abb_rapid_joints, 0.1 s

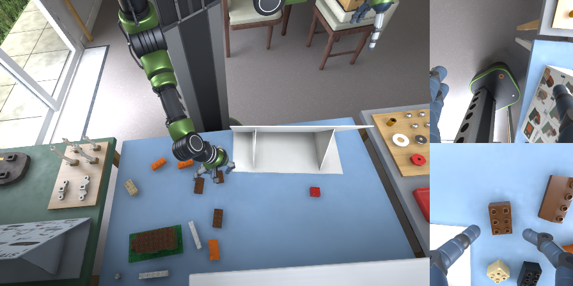R joints 17 -19 82 45 -62 81, 316 -219 51, 0 0 -100, -50 -87 0, 80, tips 0 -35 146, 12 90 136, -12 34 147. L joints 54 -7 120 42 -107 106, 328 441 322, 0 0 -100, 82 -58 0, 126, tips 0 75 145, 12 -74 147, -12 -74 147. Torso joints 823. Base. Camera 634 -374 863, -46 24 -86, 60 79 -10
T_ROB_R: MoveAbsJ [16.7,-18.5,82.5,45.2,-62.0,81.5], vmax, fine, tool0;
T_ROB_R: g_MoveTo 80.2;
T_ROB_R: Set_thumb [0.0,-35.2,145.5];
T_ROB_R: Set_index [11.5,90.4,136.1];
T_ROB_R: Set_middle [-11.5,33.8,146.9];
T_ROB_L: MoveAbsJ [54.1,-7.0,119.6,42.2,-106.7,105.5], vmax, fine, tool0;
T_ROB_L: g_MoveTo 126.1;
T_ROB_L: Set_thumb [0.0,75.2,145.4];
T_ROB_L: Set_index [11.5,-74.1,146.5];
T_ROB_L: Set_middle [-11.5,-74.1,146.5];
Set_torso [823.4];
Set_base [0.0,0.0,0.0];

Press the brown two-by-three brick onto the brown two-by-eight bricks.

T_ROB_R: MoveAbsJ [16.7,-18.4,82.0,45.3,-61.7,81.2], vmax, fine, tool0;
T_ROB_R: g_MoveTo 76.9;
T_ROB_R: Set_thumb [0.0,-36.4,145.5];
T_ROB_R: Set_index [11.5,78.4,144.1];
T_ROB_R: Set_middle [-11.5,34.7,146.9];
